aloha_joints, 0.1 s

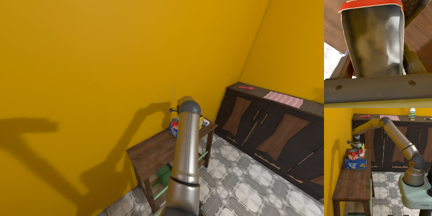R joints 50 53 8 69 -7 59 -86, 498 -466 875, 0 0 -100, 71 -71 0, 65. Torso joints 505. Base. Camera 4 97 1536, 67 -50 -55, -60 -80 0
[0.870, 0.929, 0.136, 1.196, -0.126, 1.022, -1.508, 0.59, 0.505, 0.000, 0.000, 0.000]

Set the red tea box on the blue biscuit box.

[0.869, 0.941, 0.134, 1.201, -0.128, 1.005, -1.507, 0.54, 0.505, 0.000, 0.000, 0.000]
